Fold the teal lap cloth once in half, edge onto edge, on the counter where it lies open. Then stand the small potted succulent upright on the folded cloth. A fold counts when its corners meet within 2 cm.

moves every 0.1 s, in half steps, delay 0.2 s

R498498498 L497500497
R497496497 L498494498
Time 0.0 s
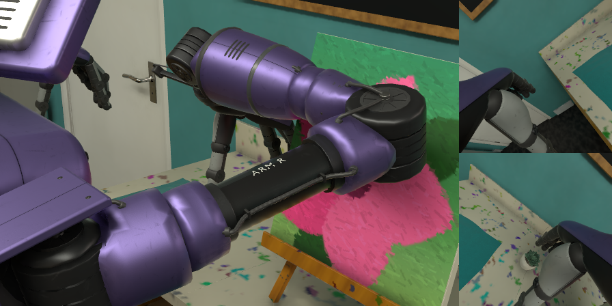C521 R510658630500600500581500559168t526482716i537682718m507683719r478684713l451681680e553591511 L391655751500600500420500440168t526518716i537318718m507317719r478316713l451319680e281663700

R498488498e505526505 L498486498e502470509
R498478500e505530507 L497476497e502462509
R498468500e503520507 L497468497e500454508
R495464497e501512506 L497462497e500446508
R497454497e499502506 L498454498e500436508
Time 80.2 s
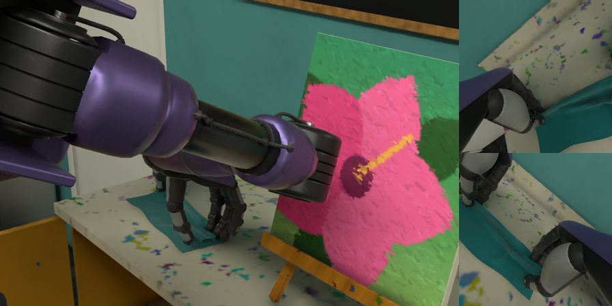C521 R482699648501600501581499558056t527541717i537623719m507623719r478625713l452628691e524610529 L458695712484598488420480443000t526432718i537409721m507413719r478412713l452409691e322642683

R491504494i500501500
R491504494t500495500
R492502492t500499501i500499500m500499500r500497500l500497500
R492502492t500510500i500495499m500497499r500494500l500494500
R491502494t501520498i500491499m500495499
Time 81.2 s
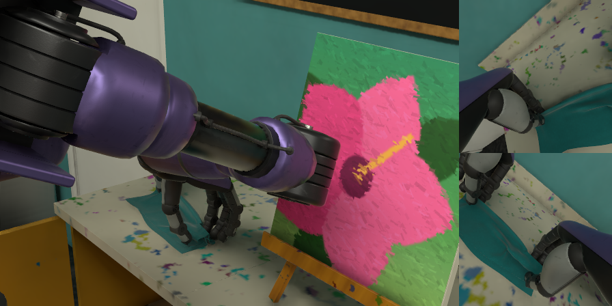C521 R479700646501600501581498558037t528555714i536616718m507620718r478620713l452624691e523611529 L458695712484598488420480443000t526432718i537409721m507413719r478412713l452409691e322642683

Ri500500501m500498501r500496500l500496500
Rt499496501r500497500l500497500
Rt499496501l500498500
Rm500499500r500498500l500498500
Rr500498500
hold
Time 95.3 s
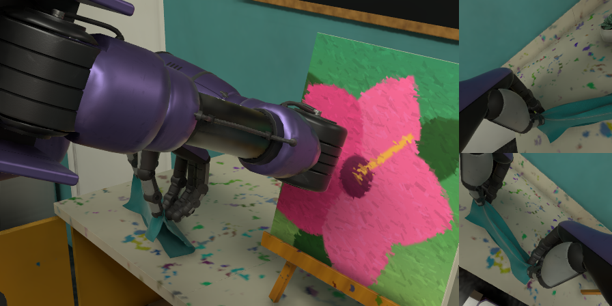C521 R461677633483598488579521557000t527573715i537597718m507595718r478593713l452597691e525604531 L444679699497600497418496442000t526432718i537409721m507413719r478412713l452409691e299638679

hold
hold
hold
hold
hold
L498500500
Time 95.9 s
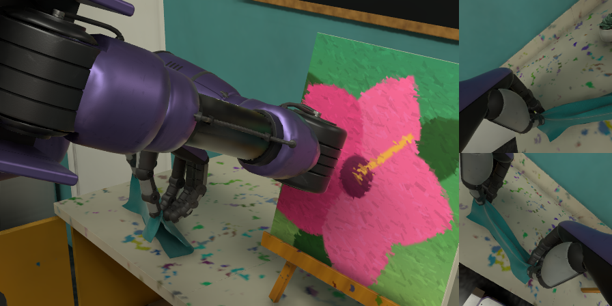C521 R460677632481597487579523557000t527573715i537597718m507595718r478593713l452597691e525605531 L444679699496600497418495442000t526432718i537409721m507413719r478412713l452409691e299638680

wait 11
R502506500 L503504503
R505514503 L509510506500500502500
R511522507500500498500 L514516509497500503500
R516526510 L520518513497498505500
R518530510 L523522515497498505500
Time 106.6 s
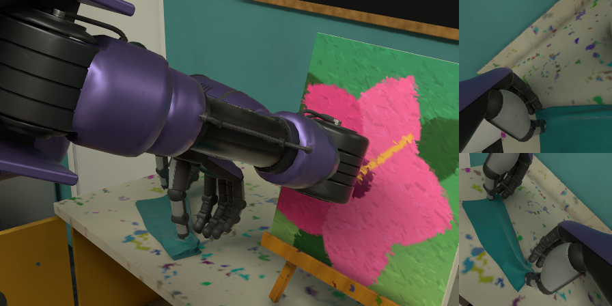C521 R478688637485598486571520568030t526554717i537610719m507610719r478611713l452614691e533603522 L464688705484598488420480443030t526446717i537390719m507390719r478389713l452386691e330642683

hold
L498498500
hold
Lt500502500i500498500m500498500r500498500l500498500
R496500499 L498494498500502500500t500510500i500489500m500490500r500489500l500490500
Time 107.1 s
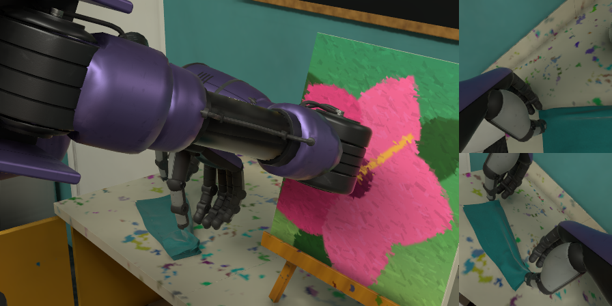C521 R478685637485598486571520568030t526554717i537610719m507610719r478611713l452614691e533602522 L464685705484598488420480443030t526446717i537390719m507390719r478389713l452386691e331641684

R496506499502502498500 L497490497500506498500t500518500i500481500m500482500r500481500l500483500
R494512501503504497500 L497484497501512496500t500517500i500483500m500483500r500485500l500483500
R492516500503504495500 L496480499501516496500r500491500
R492518500505504495500 L496472501501520494500
R494520499505506495500 L494468501502524492500
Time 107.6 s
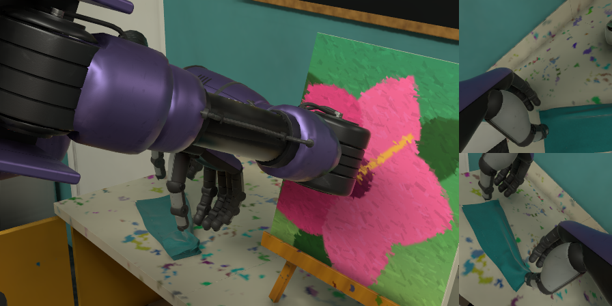C521 R478687637486598487572519566030t526554717i537610719m507610719r478611713l452614691e532604523 L464682705484598490416481449066t526464717i537371720m507371719r478371713l452367691e329640685

R497522497505506495500 L493464503500528490500
R495522497503506495500 L491462504500530490500
R494522499503504495500 L490462508500530492500
R496518499503504495500 L491464512500528492500
R498516498e498504502 L491464514500528490500
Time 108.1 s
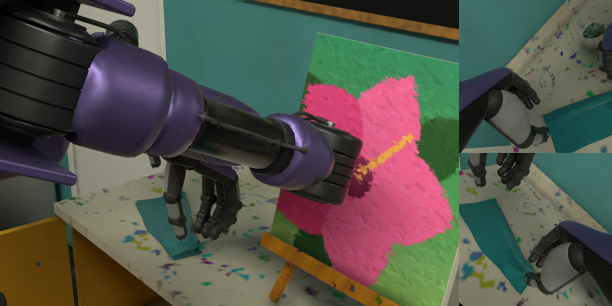C521 R477693638490599492576513563030t526554717i537610719m507610719r478611713l452614691e529608523 L463674706489599495405488473070t526466717i537370720m507370719r478369713l452365691e322634690

R498514498 L487466513500528490500
R498510500 L486470515500528492500
R498506500 L488472518500526492500
R498504498 L488478516499522494500
L488482516499516496500
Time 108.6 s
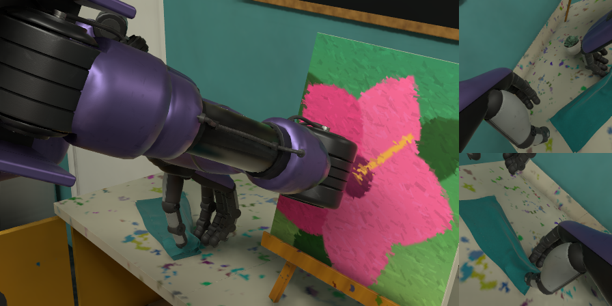C521 R477697638492599493577510563030t526554717i537610719m507610719r478611713l452614691e528609523 L462665710496600499400496501070t526466717i537370720m507370719r478369713l452365691e316627694

L490488510499512496500
L492490508501508496500
hold
L498496502500500500500
hold
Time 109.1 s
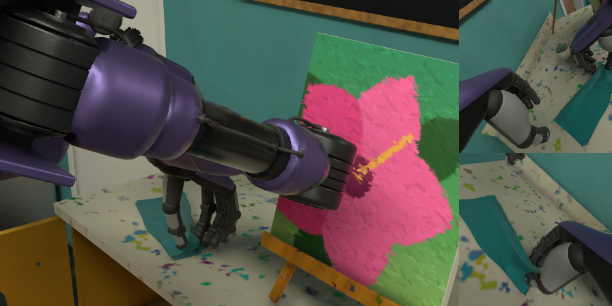C521 R477697638492599493577510563030t526554717i537610719m507610719r478611713l452614691e528610523 L460662714501600500401501515070t526466717i537370720m507370719r478369713l452365691e314625696

hold
Rt500502500i500499500m500498500r500498500l500497500
Rt500505500i500495500m500495500r500494500l500494500
Rm500495500l500494500
Rt500504500i500495500m500494500r500494500l500494500
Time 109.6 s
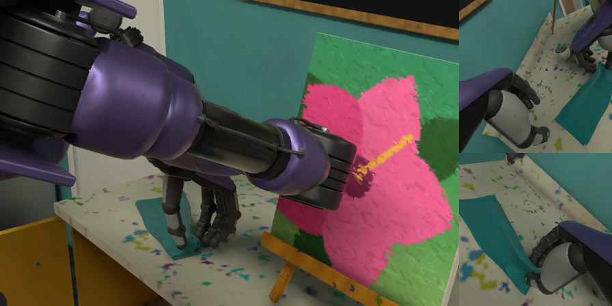C521 R477697638492599493577510562026t526556717i537608719m507608720r478608713l452611691e528610523 L460662714501600500401501515070t526466717i537370720m507370719r478369713l452365691e314625696

Rt500504500i500495500m500494500r500494500l500494500
Ri500495500m500494500r500494500l500494500
Rt500504500i500495500m500494500r500494500l500494500
Rt500504500i500495500m500494500r500494500l500494500
Rt500504500i500495500m500494500r500494500l500494500
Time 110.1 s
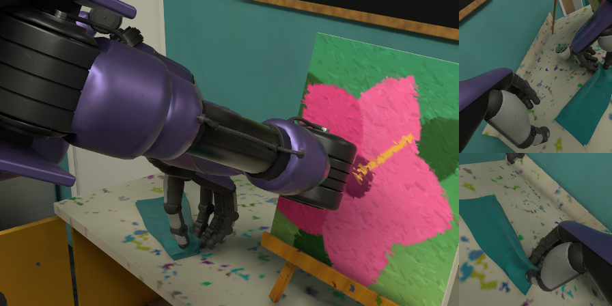C521 R477697638492599493577510562012t526562717i537601719m507599720r478599713l452602691e528610523 L460662714501600500401501515070t526466717i537370720m507370719r478369713l452365691e314625696

Rt500504500i500494500m500494500r500494499l500494500
Rt500504500i500494500m500494500r500494499l500494500
Rt500504500i500494499m500495499
Rt500505500i500494499
Rt500506500
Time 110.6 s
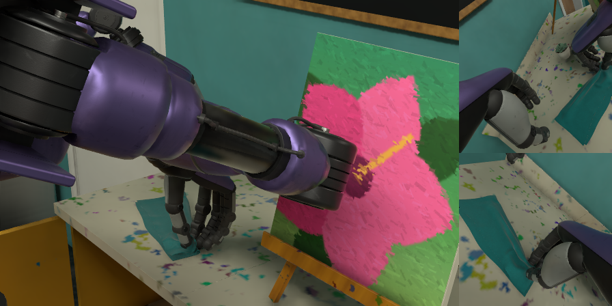C521 R477697638492599493577510562000t526568718i537593720m507590720r478590712l451593692e528610523 L460662714501600500401501515070t526466717i537370720m507370719r478369713l452365691e314625696

Rt500502500
Rt500508497i499495498m500497499
Rt501514495i499491497m500496498
Rt501517494i499490496m500495498
hold
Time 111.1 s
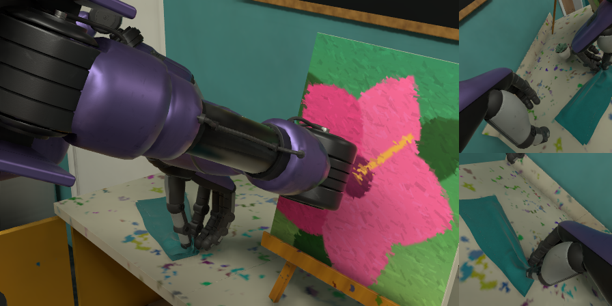C521 R477697638492599493577510562000t526568718i537592720m507588719r478589712l451591691e528610523 L460662714501600500401501515070t526466717i537370720m507370719r478369713l452365691e314625696

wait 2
R498490500500498502500
R500476502497494505500
R501458506494494509500
R502446509492498510500t501516495
R505438513492500508500e506466518
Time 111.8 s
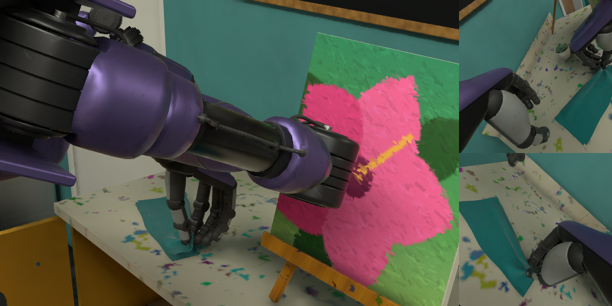C521 R477693638489599491575515564000t526569718i537592720m506587719r478588712l451591691e530607523 L460662714501600500401501515070t526466717i537370720m507370719r478369713l452365691e314625696

R508436518492500508500e505460522
R513442523
R517454524497500503500
R511474517497500503500
R505488507500500500500
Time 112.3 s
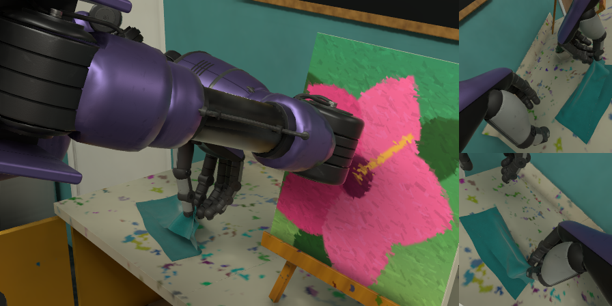C521 R480678643482597485574524563000t526569718i537592720m506587719r478588712l451591691e531599528 L460662714501600500401501515070t526466717i537370720m507370719r478369713l452365691e314625696

R498498498
L497498497
hold
hold
R506510501497500503500
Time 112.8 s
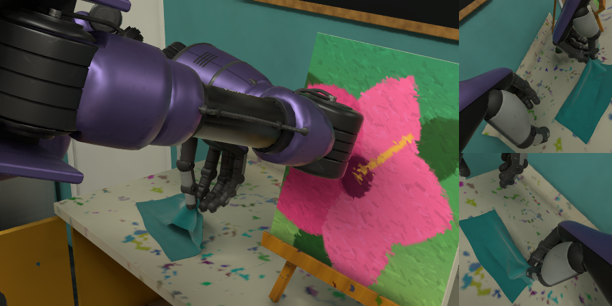C521 R481677644482597485574524563000t526569718i537592720m506587719r478588712l451591691e531598528 L460662714501600500401501515070t526466717i537370720m507370719r478369713l452365691e314625696

R514520503494500507500
R515530499492500510500
R510534494491500512500
R501534486491500514500
R492530480491500512500
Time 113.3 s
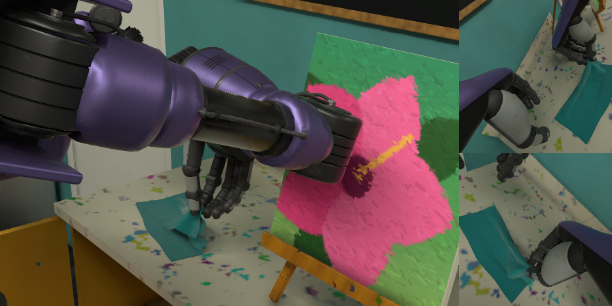C521 R483683644475594478571534562000t526569718i537592720m506587719r478588712l452591691e530601528 L460662714501600500401501515070t526466717i537370720m507370719r478369713l452365691e314625696

R483524474492502510500e495514497
R478518472494502509500
R477510474494500507500
R477506476494500507500
R483502486
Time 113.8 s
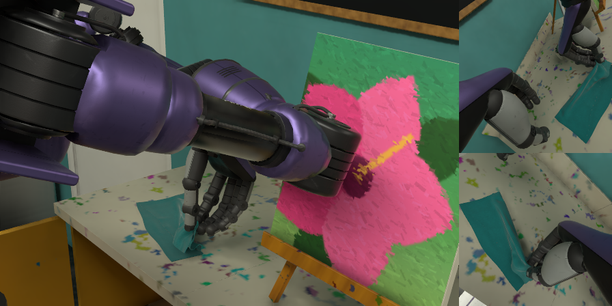C521 R479689637465589470567546558000t526569718i537592720m506587719r478588712l452591691e529605526 L460662714501600500401501515070t526466717i537370720m507370719r478369713l452365691e314625696

hold
hold
R498498498
hold
R498496498
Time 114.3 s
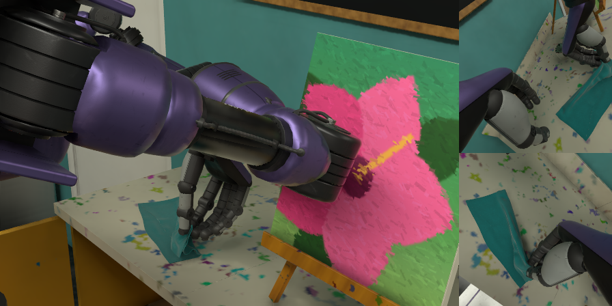C521 R477690636463588469567548557000t526569718i537592720m506587719r478588712l452591691e529606525 L460662714501600500401501515070t526466717i537370720m507370719r478369713l452365691e314625696

R496484501506500493500
R496468507512500484500
R501452515517498479500
R507444522517498477500e508466512
R514444528517500477500e507462516
R518450531517500479500
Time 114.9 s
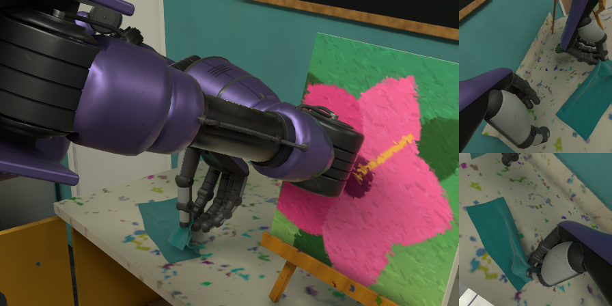C521 R478681639476595480572531562000t526569718i537592720m506587719r478588712l452591691e531601526 L460662714501600500401501515070t526466717i537370720m507370719r478369713l452365691e314625696

R519464527514500483500
R516474522509500486500
R510486510
R502494502500500498500
hold
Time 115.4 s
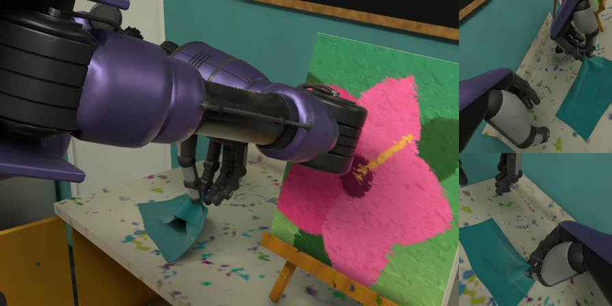C521 R484673647491599492575512565000t526569718i537592720m506587719r478588712l452591691e532595529 L460662714501600500401501515070t526466717i537370720m507370719r478369713l452365691e314625696

R498500498
hold
hold
hold
R506510499505500495500
R518522504508500492500
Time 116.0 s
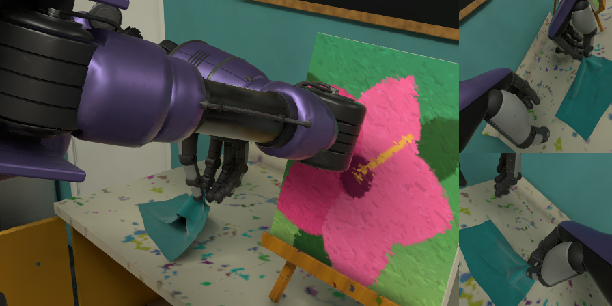C521 R484673647491599492576512564000t526569718i537592720m506587719r478588712l452591691e532595528 L460662714501600500401501515070t526466717i537370720m507370719r478369713l452365691e314625696

R523532505511500488500
R523534505513500487500
R518536500511500488500e504518484
R512532494508500494500e503514486
R504526491502500498500
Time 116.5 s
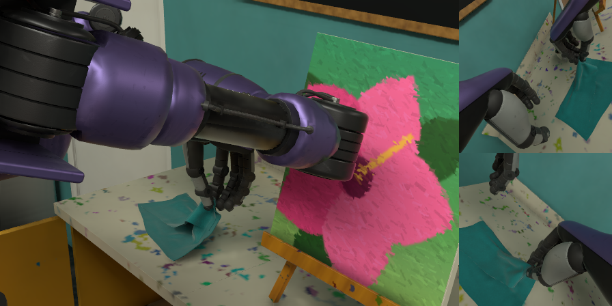C521 R491681649501600501576499565000t526569718i537592720m506587719r478588712l452591691e533599525 L460662714501600500401501515070t526466717i537370720m507370719r478369713l452365691e314625696

R498520489497500503500
R495510493
hold
hold
hold
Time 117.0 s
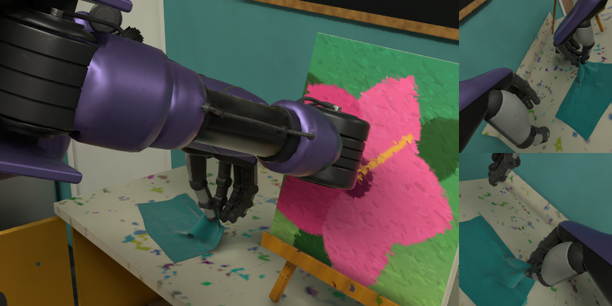C521 R491686648500600501576500565000t526569718i537592720m506587719r478588712l452591691e533601523 L460662714501600500401501515070t526466717i537370720m507370719r478369713l452365691e314625696

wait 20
L504514491500490500500t500492500i500508500m500507500r500508500l500506500
L510530482500480500500t500487500i500512500m500512500r500513500l500511500
R498498498 L514546473500474498500t500488500i500512500m500512500r500513500l500511500
L516550473501470496500t500491500i500506500m500505500r500506500l500510500
L514550474501472496500t500498500i500505500m500505500r500504500l500505500
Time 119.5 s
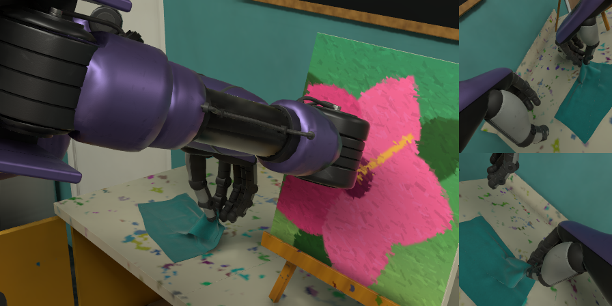C521 R491686648500600500576500565000t526569718i537592720m506587719r478588712l452591691e533601523 L462666712500600499400500505051t526457717i537380720m507379719r478379713l452374691e314629693

L511542480503476497500t500498500l500503500
L510538484502478498500m500501500l500501500
L508542483502478498500t501489498i500507498m500503499
L511554480503474497500t500498500i500502500m500501500
L511568480503472497500t500493498i500504499m500503499
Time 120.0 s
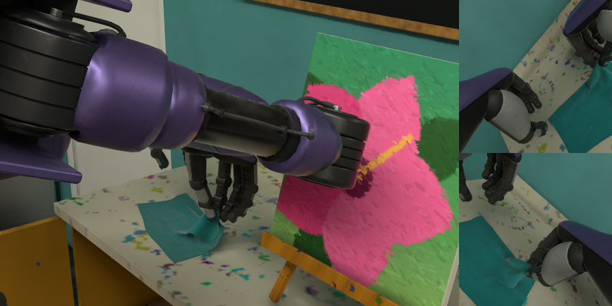C521 R492686648500600500576500565000t526569718i537592720m506587719r478588712l452591691e533601523 L466678707502600500402502479039t527451717i537386719m507385719r478385713l452381691e313639684

L508568483500482498500t499505501i500496501m500499500
L505560489502494500500
L501548494502500500500m500499501
L499536496
L498522498
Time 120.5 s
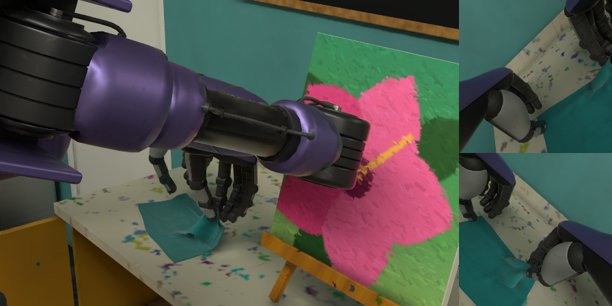C521 R492686648500600501576499565000t526569718i537592720m506587719r478588712l452591691e533601523 L468695703503600501407503463037t526449717i537387719m507386719r478385713l452381691e314648674

L497514497
L497508497
hold
hold
Lt501501501
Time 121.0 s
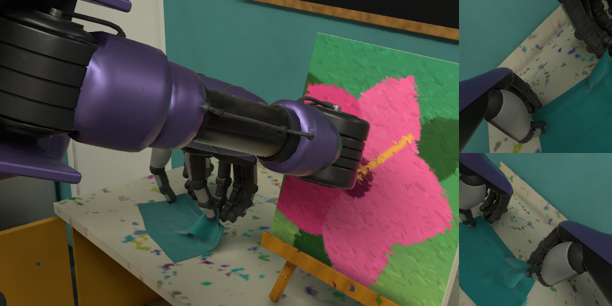C521 R491685647500600501576499565000t526569718i537592720m506587719r478588712l452591691e533601523 L469699703503600501407503464037t526450717i537386719m507386719r478385713l452381691e314648673

hold
hold
Lt501502501
L496510499
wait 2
L498508498500500502500t501499500i500502500m500502500r500503500l500502500
L498506498499500506500t500495500i500505500m500505500r500506500l500505500
Lt500495500i500505500m500505500r500506500l500505500
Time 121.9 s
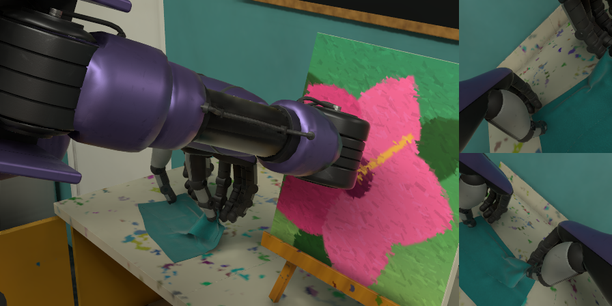C521 R491686648500600501576499565000t526569718i537592720m506587719r478588712l452591691e533601523 L468699703503600501407503464037t526449718i537386719m507386719r478385713l452381691e315648674

L498504498t500495500i500505500m500506500r500506500l500505500
Lt500499500i500505500m500505500r500506500l500506500
Li500505500m500506500r500506500l500506500
Li500506500m500506500r500506499l500506500
Li500506500m500506500r500506499l500506500
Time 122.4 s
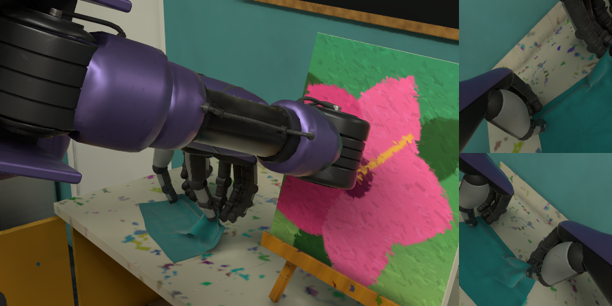C521 R491685648500600501576499565000t526569718i537592720m506587719r478588712l452591691e533601523 L468699703500600500407500464024t526445718i537394720m507394719r478395713l452390691e317648674

Li500506500m500506500r500506500l500506500
Li500506500m500506500l500506500
Li500506500m500506500r500505500l500506500
Li500506500m500506500r500506500l500506500
Li500507500m500506500l500506500
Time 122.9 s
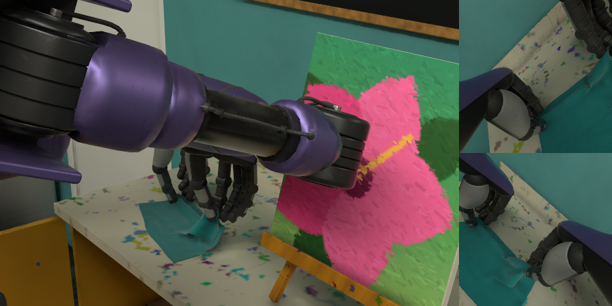C521 R491686648500600500576499565000t526569718i537592720m506587719r478588712l452591691e533601523 L469699703500600500407500464015t526445718i537403720m507404720r478404713l452400691e316648674

Li500507500m500506500r500505500l500506500
Lt501492499i500503499m500502499
Lt501487498i500505498m500502499
Lt501483496i500505497m501503498
Lt501487497
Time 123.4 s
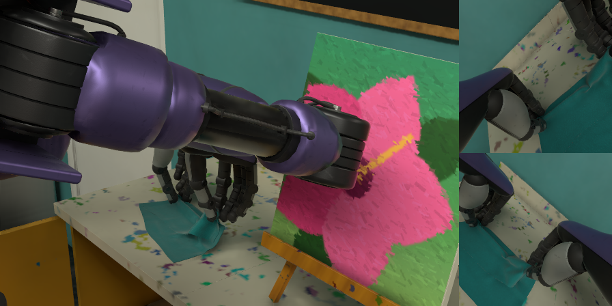C521 R491686648500600500576499565000t526569718i537592720m506587719r478588712l452591691e533601523 L469699703500600500407500464002t526442718i536415719m507412719r478411713l452408692e316648674

L496496499t501487497m500503499
L496488499
L497478497i499502499
L493472494t502487497
L491470494
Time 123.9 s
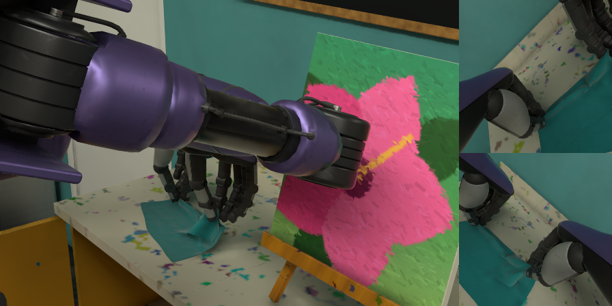C521 R492686648500600500576500565000t526569718i537592720m506587719r478588712l452591691e533601523 L468698703500600500407500464000t526439718i537417718m507415718r478412713l452408691e316648675

L489474493t502487497
L491484496
hold
hold
hold
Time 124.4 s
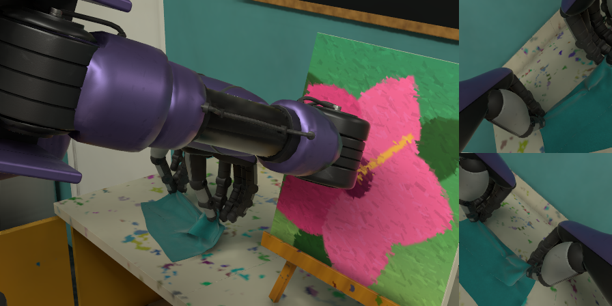C521 R492686648500600500576499565000t526569718i537592720m506587719r478588712l452591691e533601523 L467692702501600501407501463000t525438718i536416718m507415718r478412713l452408691e315646676

hold
hold
hold
hold
hold
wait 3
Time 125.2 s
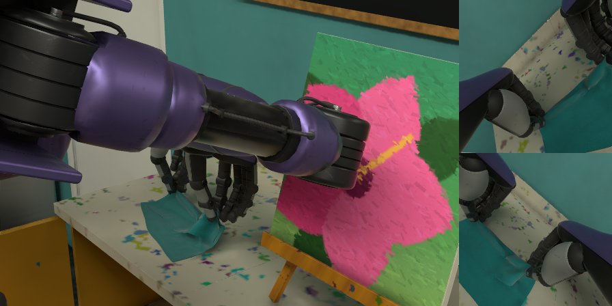C521 R492686648500600500576499565000t526569718i537592720m506587719r478588712l452591691e533601523 L467692702500600500407500464000t525438718i536416718m507415718r478412713l452408691e315646676

R495494495497500503500 L488484497
R492488488494500507500 L476468497
R486482482492500508500 L464452496
R479482477492500510500 L455448490
R473484473492500510500 L449446489
R470490469490500510500e502496500 L443450487e486484515
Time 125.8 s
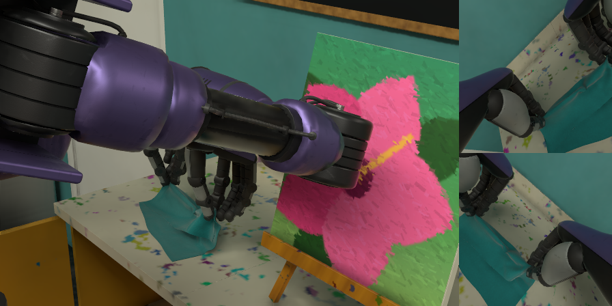C521 R488683644494600495576508565000t526569718i537592720m506587719r478588712l452591691e534600523 L460683701502600501407502463000t525438718i536416718m507415718r478412713l452408691e309643678

R468494468490500510500 L440456486
R466496470490500510500 L438466484
R469502475492498506500 L448476484
R474506478495498505500 L458486486
R487506487 L475496492
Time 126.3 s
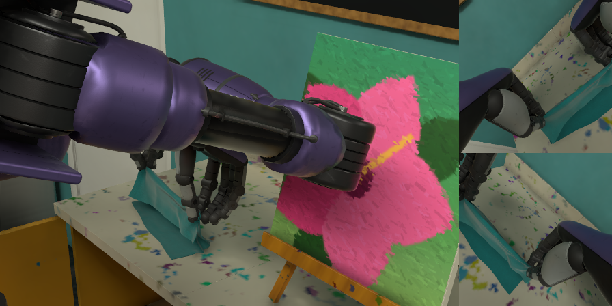C521 R480681636485598488574519564000t526569718i537592720m506587719r478588712l452591691e534601522 L446672697503600501407503463000t525438718i536416718m507415718r478412713l452409691e294637679

hold
hold
R501498496498500500500
R499498496
hold
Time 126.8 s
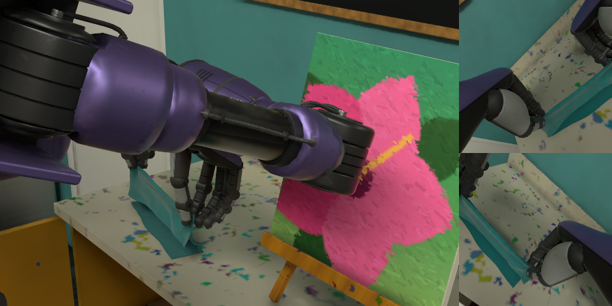C521 R478682635484598487574520564000t526569718i537592720m506587719r478588712l452591691e534602522 L443672696501600500407501464000t525438718i536416718m507415718r478412713l452409691e293636679

hold
L498498502
hold
hold
hold
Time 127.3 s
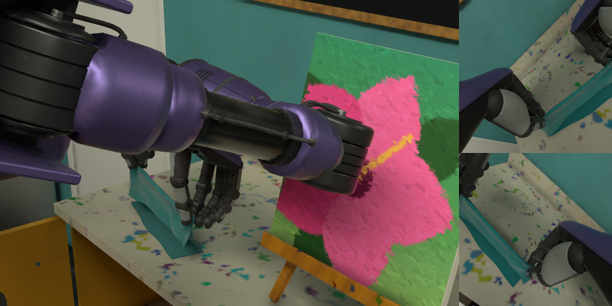C521 R478682635484598487574521564000t526569718i537592720m506587719r478588712l452591691e534602522 L443672696500600500407500464000t525438718i536416718m507415718r478412713l452409691e293636679

hold
hold
hold
hold
R497504497 L492508500496500507500
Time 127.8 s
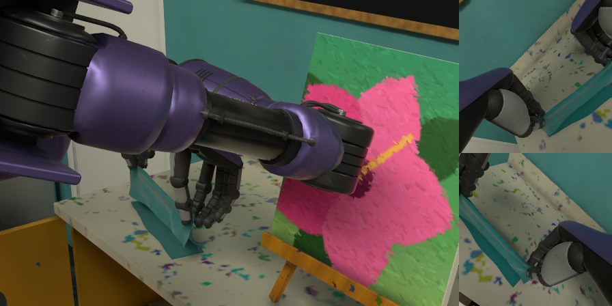C521 R478682635484598487574521564000t526569718i537592720m506587719r478588712l452591691e534602522 L443672696500600500407500464000t525438718i536416718m507415718r478412713l452409691e293636679

R494510499 L488520497495500513500
R496516501 L494528501495500515500
R498518502 L503532505495500513500
R500518500 L520532511495500511500
R504518501e498504500 L534534514498500510500
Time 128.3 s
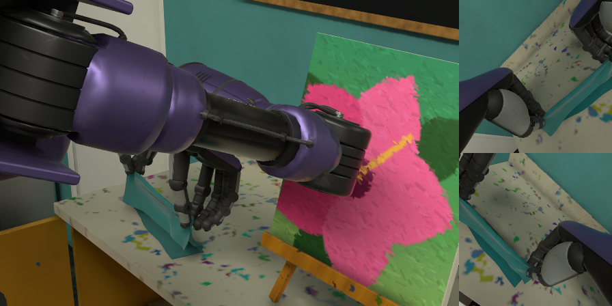C521 R477685635484598486574521564000t526569718i537592720m506587719r478588712l452591691e533603522 L442678696490599496407489464000t525438718i536416718m507415718r478412713l452409691e299636682

R505518503e500502498 L547534519499500506500
R506516501 L553536520500500502500
R502512498 L553538520500500500500
R498510498 L549538519500500500500
R496510499502500498500 L544532516502500498500
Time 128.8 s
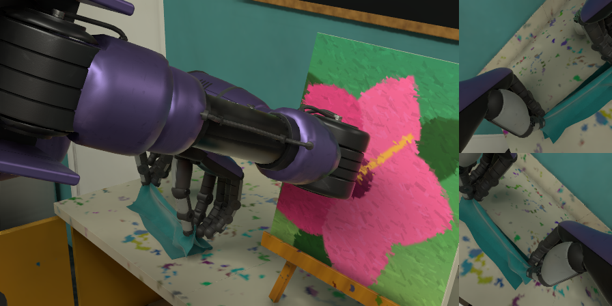C521 R479690636484598486574521564000t526569718i537592720m506587719r478588712l452591691e532604522 L454688701481598492409480465000t525438718i536416718m507415718r478412713l452409691e317640684

R494510499503500497500 L536528512503500497500
R493508496503500497500 L525520508
R493506494503500497500 L515512505503498495500
L505504503
hold
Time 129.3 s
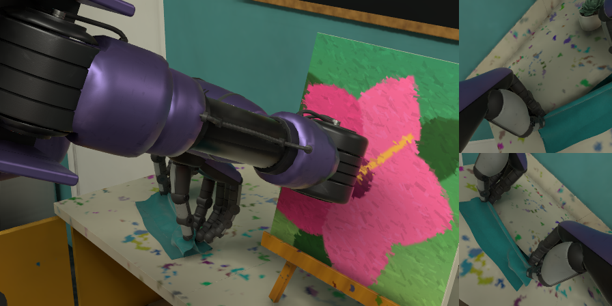C521 R478692636486598488574518564000t526569718i537592720m506587719r478588712l452591691e532606521 L463695705480597491409478465000t525438718i536416718m507415718r478412713l452409691e328642683

hold
hold
L498498500
hold
R496492499500504502500
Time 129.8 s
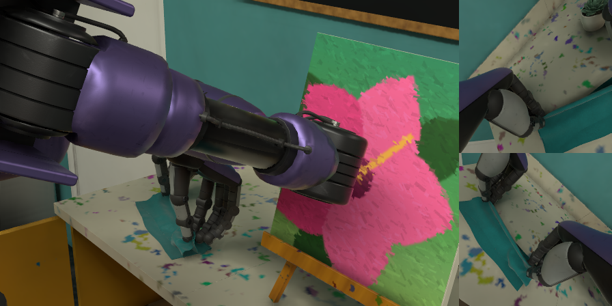C521 R478693636487598489574518564000t526569718i537592720m506587719r478588712l452591691e532606521 L463696705481598492409480464000t525438718i536416718m507415718r478412713l452409691e326643682

R496480501495510505500
R496472501492512510500
R496472501489512514500
R492480498489512514500
R489492495489510514500
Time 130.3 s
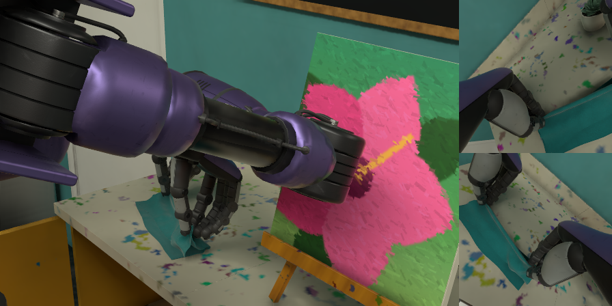C521 R477688636478596485578526557000t526569718i537592720m506587719r478588712l452591691e531606523 L463696705481598492409480464000t525438718i536416718m507415718r478412713l452409691e326643682

R487504493491508512500e492504508
R489514493494506507500
R493516494500502500500
R497518495504500493500
R500516498509500486500
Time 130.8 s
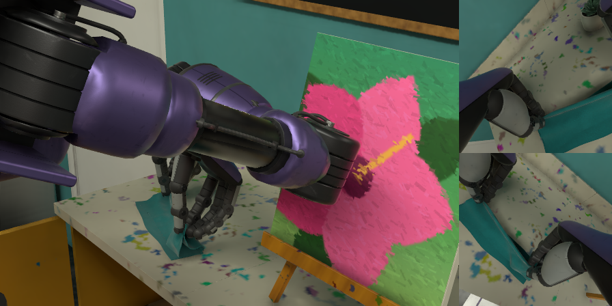C521 R474689635468593480579537549000t526569718i537592720m506587719r478588712l452591691e529607525 L463696705481598492409480464000t525438718i536416718m507415718r478412713l452409691e326643682

R504518499513500478500
R504516499516500475500
R504516499516500475500
R500512498510500482500
hold
